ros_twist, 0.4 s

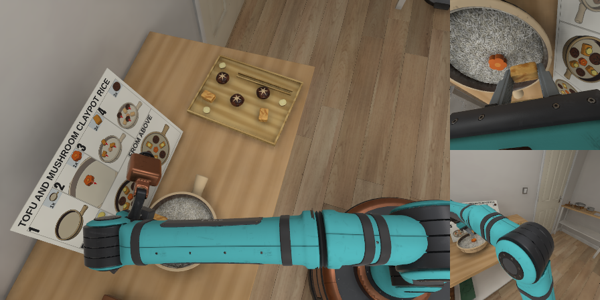R 793 91 100, -4 -38 -93, 100 -10 0, 39. Camera 528 192 898, 17 -37 -91, -97 -25 -8

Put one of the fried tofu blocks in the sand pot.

twist: {linear: {x: 0.001, y: -0.002, z: -0.005}, angular: {x: 0.00, y: 0.00, z: 0.00}}
gripper: {position: 0.037}
